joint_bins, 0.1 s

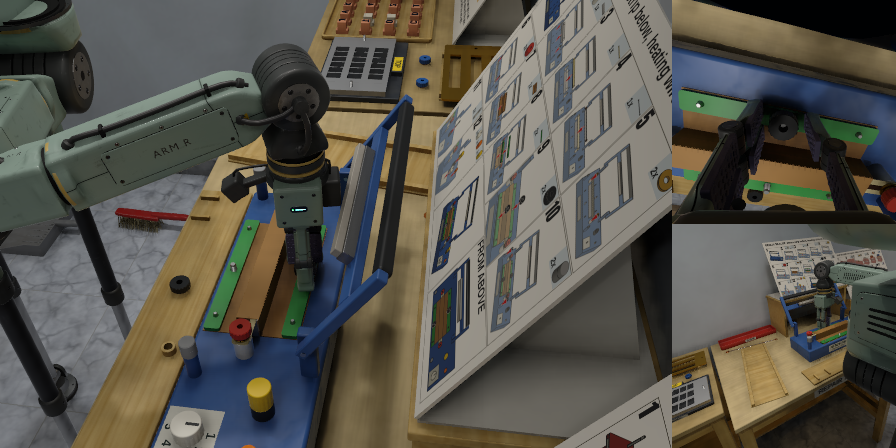R joints 81 96 -76 105 99 -102 14, 647 -227 87, 0 0 -100, 20 -98 0, 39. Torso joints 589. Base. Camera 793 -822 660, -13 76 -64, 99 14 -4

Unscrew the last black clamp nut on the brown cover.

129 132 125 127 131 132 155 70 128 128 128 128
